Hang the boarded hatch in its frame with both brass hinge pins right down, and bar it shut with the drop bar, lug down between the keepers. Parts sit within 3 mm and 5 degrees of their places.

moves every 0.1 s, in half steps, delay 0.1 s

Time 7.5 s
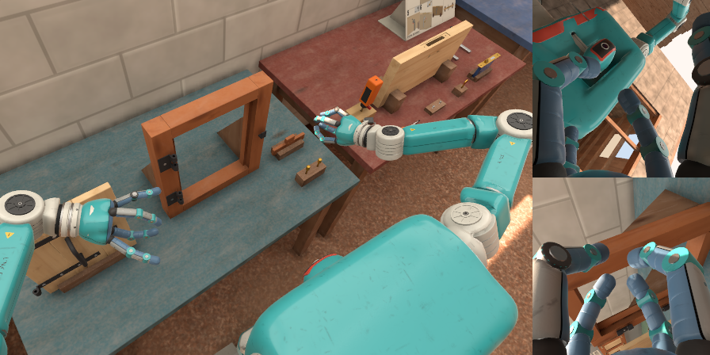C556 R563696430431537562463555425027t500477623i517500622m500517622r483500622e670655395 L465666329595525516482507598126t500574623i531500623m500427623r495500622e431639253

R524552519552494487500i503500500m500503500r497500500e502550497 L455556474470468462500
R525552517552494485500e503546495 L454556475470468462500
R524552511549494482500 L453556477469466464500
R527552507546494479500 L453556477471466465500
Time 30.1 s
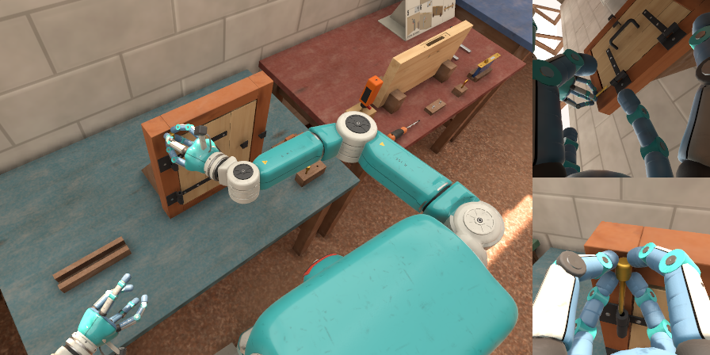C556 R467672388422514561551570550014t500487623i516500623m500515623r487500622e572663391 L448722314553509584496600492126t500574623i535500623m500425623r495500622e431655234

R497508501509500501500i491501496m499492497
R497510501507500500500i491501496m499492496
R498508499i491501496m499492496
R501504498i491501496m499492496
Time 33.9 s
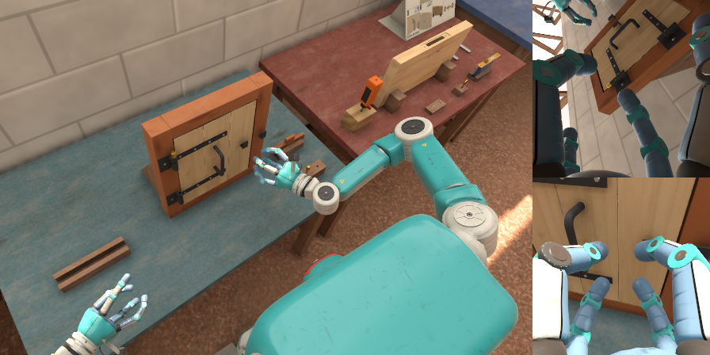C556 R524711405422513561551570550034t500476623i523500623m500524623r476500623e622680408 L448722314553509584496600492126t500574623i535500623m500425623r495500622e431655234

R586560530
R586560527
R584560526
R584562526
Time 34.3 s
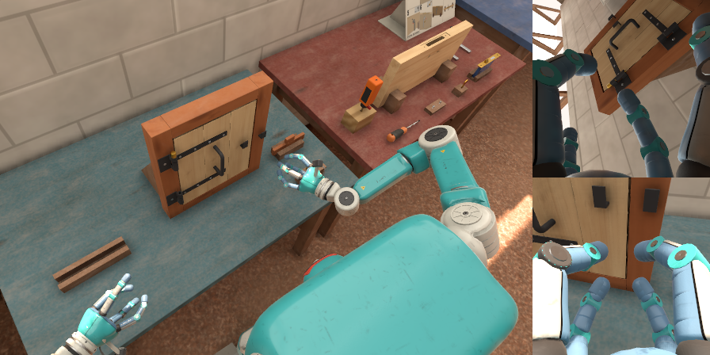C556 R543725411422513561551570550034t500476623i523500623m500524623r476500623e641683405 L448722314553509584496600492126t500574623i535500623m500425623r495500622e431655234

R586562527
R586562527
R584562529
R581558527e536500483
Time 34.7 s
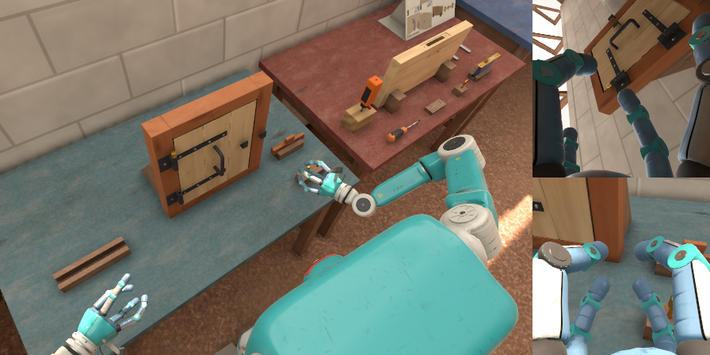C556 R562739417422513561551570550034t500476623i523500623m500524623r476500623e655685399 L448722314553509584496600492126t500574623i535500623m500425623r495500622e431655234

R575550522
R554536517
R536526511
R518512505
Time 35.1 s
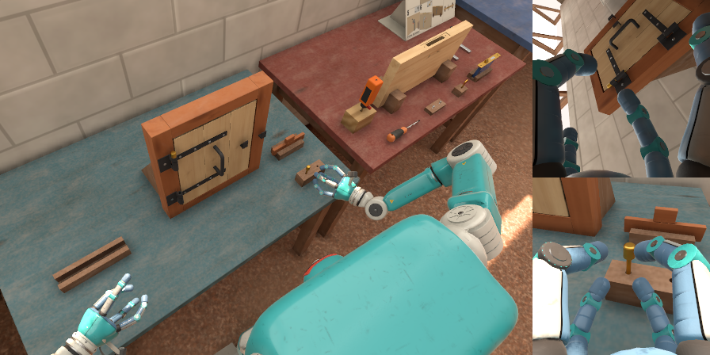C556 R576750422422513561551570550034t500476623i523500623m500524623r476500623e662686396 L448722314553509584496600492126t500574623i535500623m500425623r495500622e431655234

hold
hold
hold
hold
R485498511t500501500i499500500m500499500r501500500
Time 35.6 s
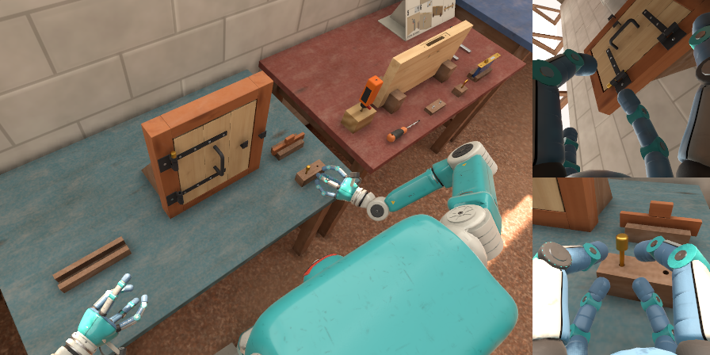C556 R577751422422513561551570550034t500476623i523500623m500524623r476500623e662686395 L448722314553509584496600492126t500574623i535500623m500425623r495500622e431655234

R472500522498500499500t500505498i493500498m500494498r507500498
R465502527t500502500i498500500m500497500r502500500
R465502529t500505498i493500497m500493497r507500497
R469502524t500499500i501500500m500501500r499500500
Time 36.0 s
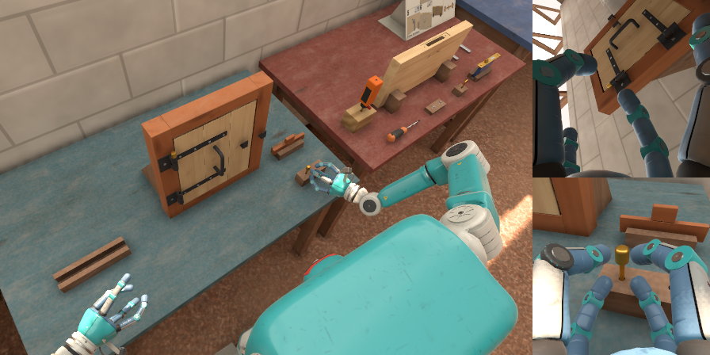C556 R571752427422514561551570550028t500479623i520500623m500520622r480500623e659688397 L448722314553509584496600492126t500574623i535500623m500425623r495500622e431655234

R476500520t500499501i502500501m500502501
R488500511m500503502r497500502
hold
hold
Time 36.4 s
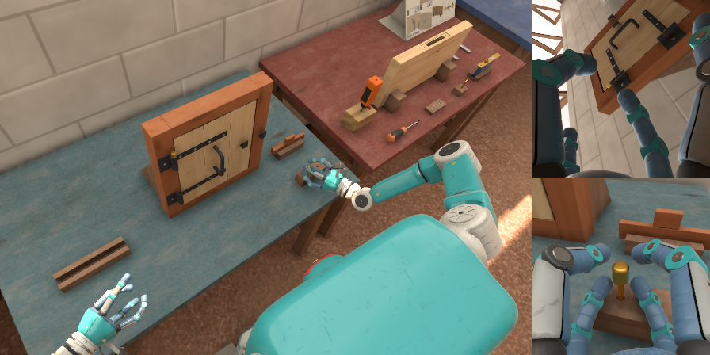C556 R567753431422514561551570550029t500479623i521500623m500521623r479500623e655689398 L448722314553509584496600492126t500574623i535500623m500425623r495500622e431655234

hold
R502496497
R505496496
R505496496
hold
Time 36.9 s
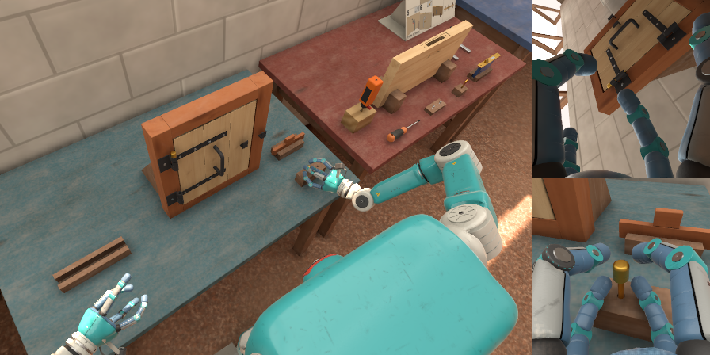C556 R567753430422514561552570549029t500479623i521500623m500521623r479500624e655689398 L448722314553509584496600492126t500574623i535500623m500425623r495500622e431655234

hold
hold
Rt500506500i495500500m500495500r506500500
hold
Rt500506500i494500500m500495500r506500500
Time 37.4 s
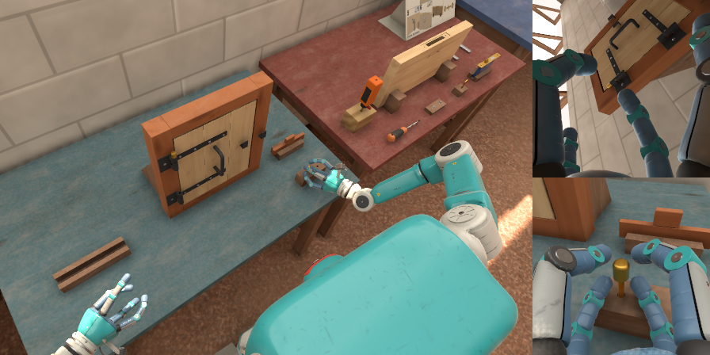C556 R568753430422514561552570549022t500483624i518500623m500519623r482500624e655689398 L448722314553509584496600492126t500574623i535500623m500425623r495500622e431655234

Rt500506500i494500500m500494500r506500500
Rt500506500i494500500m500494500r506500500
Rt500502499i498500499m500498499r503500499
Rt500505497i492500496m500493496r508500496
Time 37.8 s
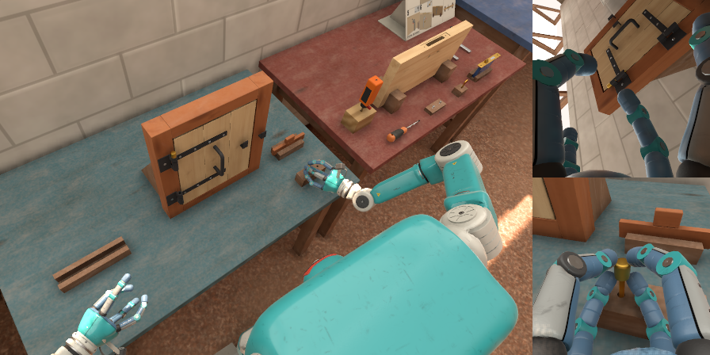C556 R568753430422514561551570549016t500486625i515500625m500516625r485500625e655689398 L448722314553509584496600492126t500574623i535500623m500425623r495500622e431655234

Rt500505496i491500495m500492495r509500495
Ri492500496r508500496
hold
Rm500493497
hold
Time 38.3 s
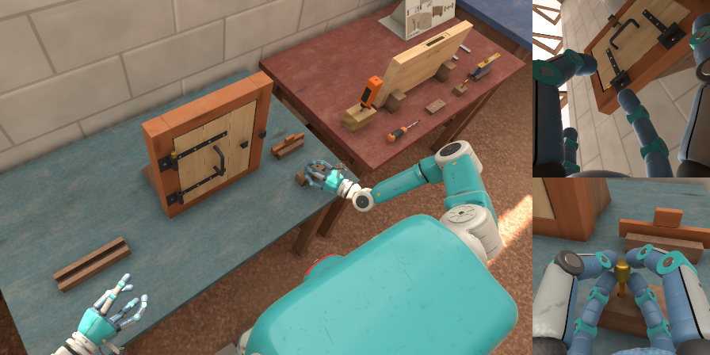C556 R568753430422514561552570549015t500487623i514500623m500516623r486500624e655689398 L448722314553509584496600492126t500574623i535500623m500425623r495500622e431655234

hold
R501474498
R498448499e510462510
R494426498
R486420493
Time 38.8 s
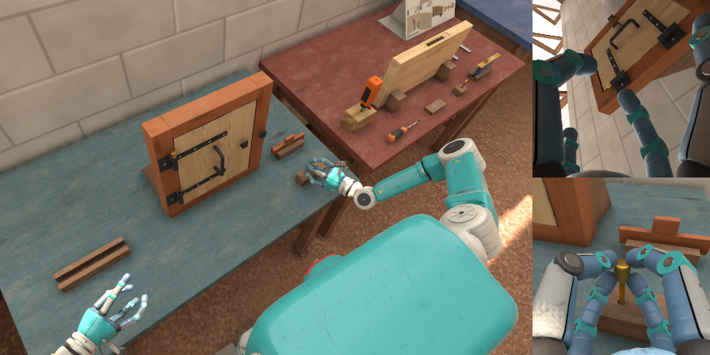C556 R567748430422514561552570549016t500487623i514500623m500516623r486500624e656685399 L448722314553509584496600492126t500574623i535500623m500425623r495500622e431655234

R458434476
R429454458
R413464450e443516519
R410468448e430518520
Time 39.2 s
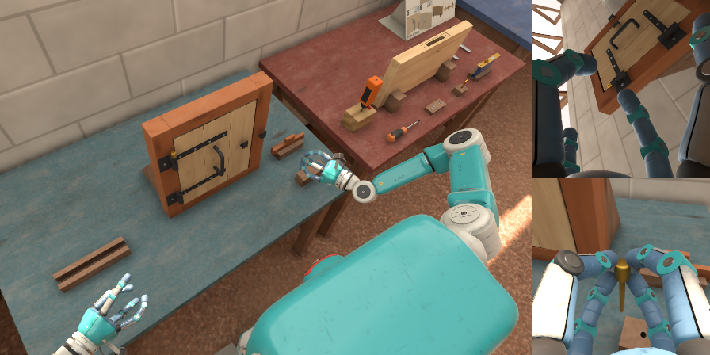C556 R558734425422514561552570549015t500487623i514500623m500516623r486500624e655680401 L448722314553509584496600492126t500574623i535500623m500425623r495500622e431655234

R411470446e425522517
R411470446500498500500e422524512
R411470449e417522508
R410470450e413520503
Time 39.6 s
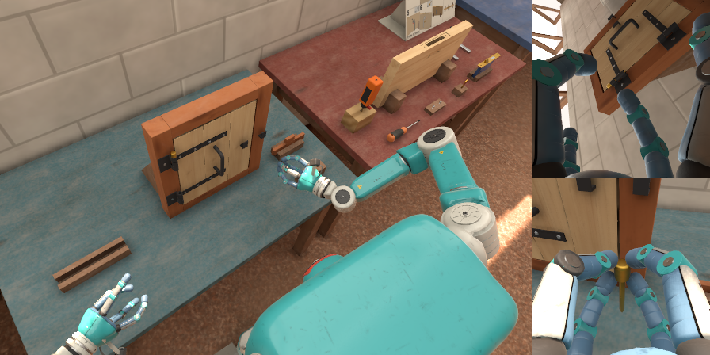C556 R538728414422514561551570550015t500487623i514500623m500516623r486500624e639685405 L448722314553509584496600492126t500574623i535500623m500425623r495500622e431655234

R410470450e409518498
R413470450e408514492
R413472450e407514487
R410474450e404512480
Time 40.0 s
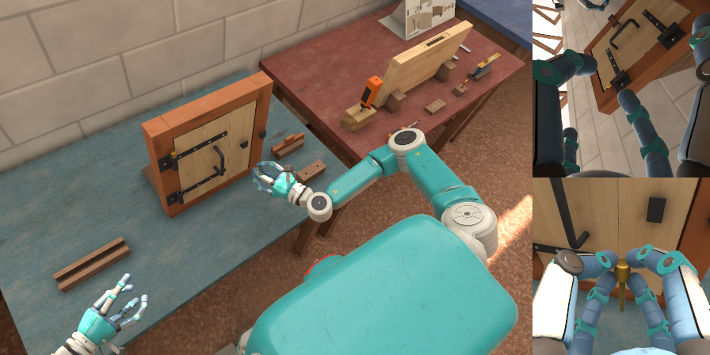C556 R519723403422514560551570550015t500487623i514500623m500516623r486500624e619689405 L448722314553509584496600492126t500574623i535500623m500425623r495500622e431655234

R408478451e404510473
R408480454e406508467
R407484458e410506462
R408486461e415500458
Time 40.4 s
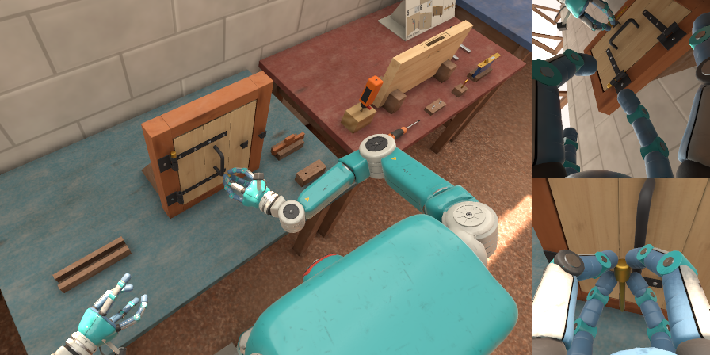C556 R498719393422514560551570550015t500487623i514500623m500516623r486500624e598691399 L448722314553509584496600492126t500574623i535500623m500425623r495500622e431655234

R413488471
R421490484
R432494497t500504499r508501496
R443496505
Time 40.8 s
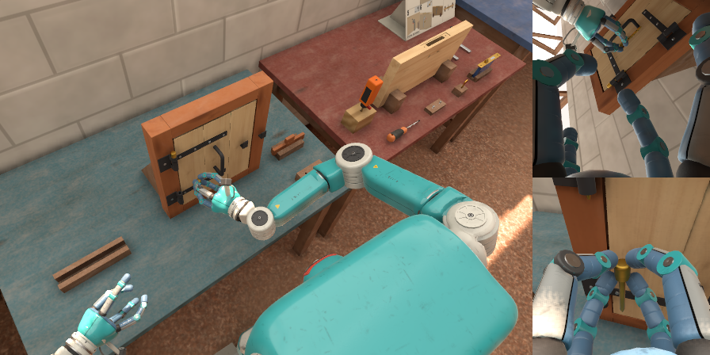C556 R479717387422514561551570550015t500487623i514500623m500516623r486500624e581691390 L448722314553509584496600492126t500574623i535500623m500425623r495500622e431655234

R455496508
R465496508
R481496504
R496496499
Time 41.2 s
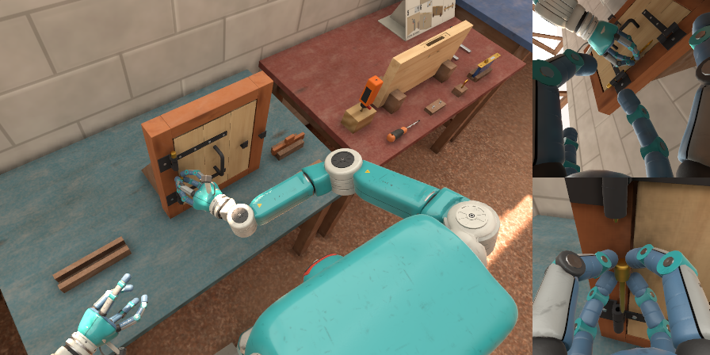C556 R468717389422514560551570550016t500487623i514500623m500516623r486500624e573690384 L448722314553509584496600492126t500574623i535500623m500425623r495500622e431655234

hold
hold
R498502499501500503500
R497508498501500506500
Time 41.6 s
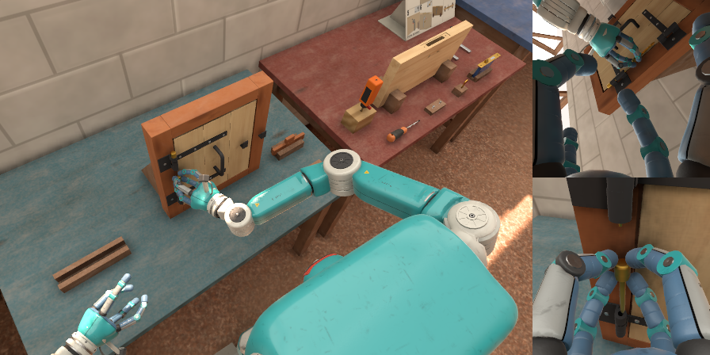C556 R467717389422514560551570550016t500487624i514500623m500516623r486500624e573689384 L448722314553509584496600492126t500574623i535500623m500425623r495500622e431655234

R499508497
R499504497
R499500497
R501498498
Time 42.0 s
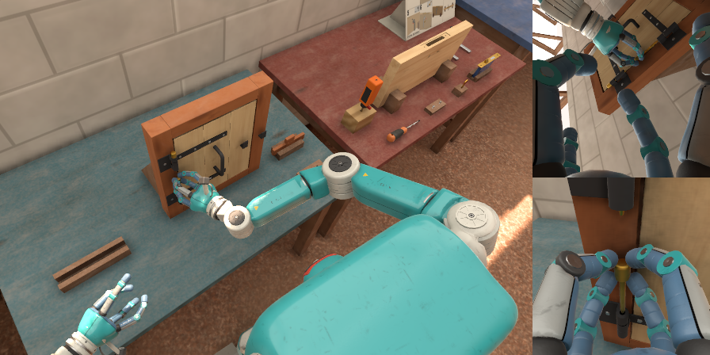C556 R466719388421512560549571550016t500487624i514500623m500516623r486500624e573691382 L448722314553509584496600492126t500574623i535500623m500425623r495500622e431655234

hold
hold
R502502501
R502510501
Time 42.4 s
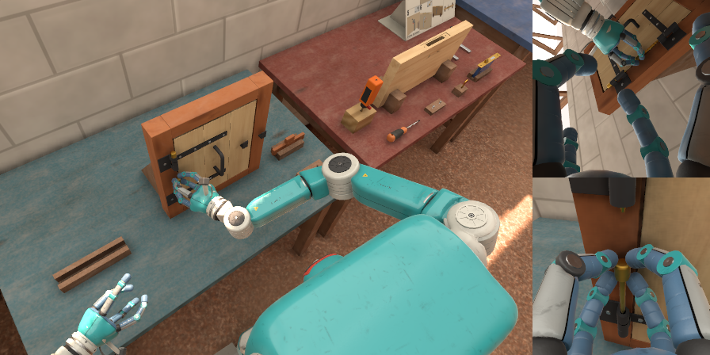C556 R466719388421512560549571550016t500487624i514500623m500516623r486500624e573691382 L448722314553509584496600492126t500574623i535500623m500425623r495500622e431655234

R500520500
R500528500
R499532497
R501532496
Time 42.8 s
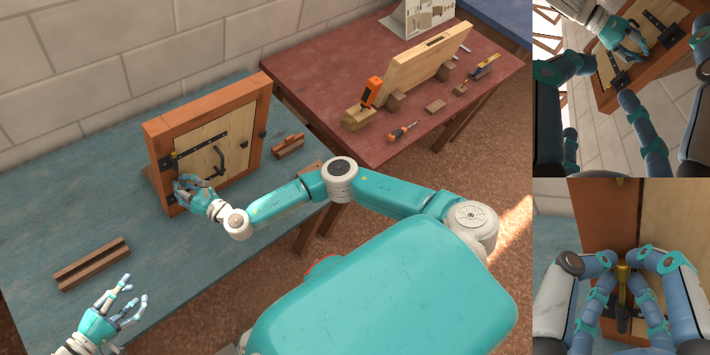C556 R466724389421512561550571550016t500487624i514500623m500516623r486500624e572694381 L448722314553509584496600492126t500574623i535500623m500425623r495500622e431655234

R501528498
R500524500498500499500
R501512498
R501502498
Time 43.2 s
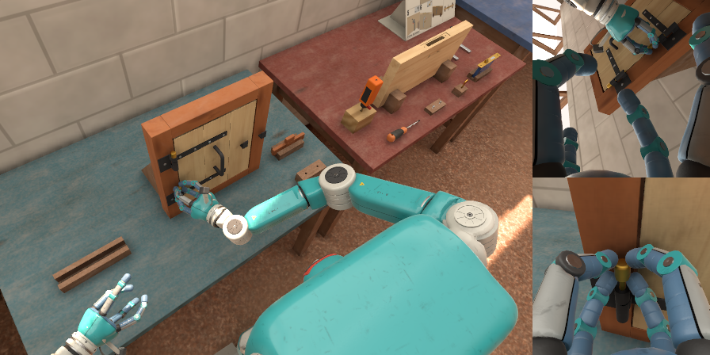C556 R466731389421513560550571550016t500487624i514500623m500516623r486500624e572697377 L448722314553509584496600492126t500574623i535500623m500425623r495500622e431655234

hold
hold
Rt500503498i494501497m500495498r506501497
R504498498t500501499i498500499m500498499r502500499
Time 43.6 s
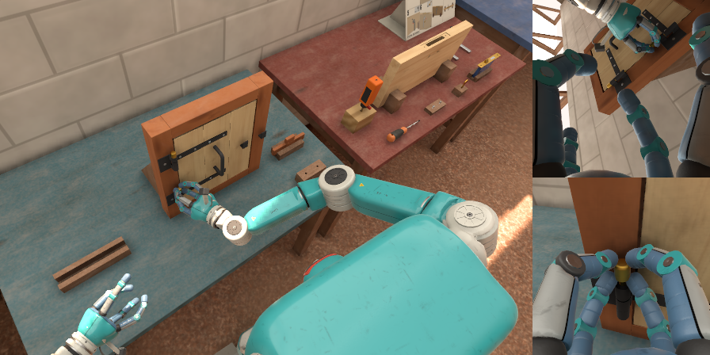C556 R466732389421513560550571550016t500487624i514500623m500516623r486500624e572698377 L448722314553509584496600492126t500574623i535500623m500425623r495500622e431655234

R514496490t500499500i501500500m500501500r499500500
R528492480t500498500i502500500m500502500r498500500
R553488473t500496500i504500500m500504500r496500500
R575488472t500489500i510500500m500510500r490500500
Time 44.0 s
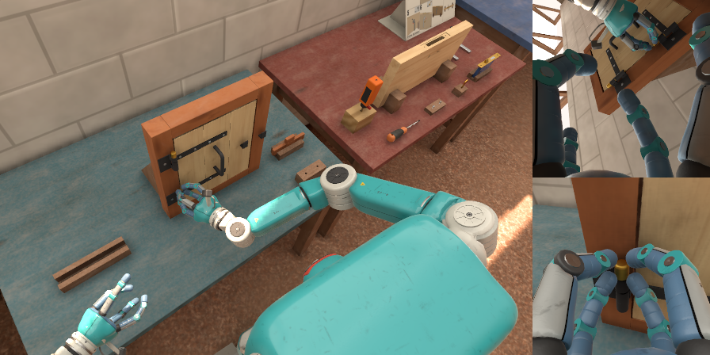C556 R469732387421513560550571549017t500486623i515500623m500516623r485500624e574698379 L448722314553509584496600492126t500574623i535500623m500425623r495500622e431655234

R593488489t500482500i517500500m500518500r483500500
R601490512501500498500t500484500i516500500m500515500r484500500
R601494533503500492500
R598498548506502485500m500504500
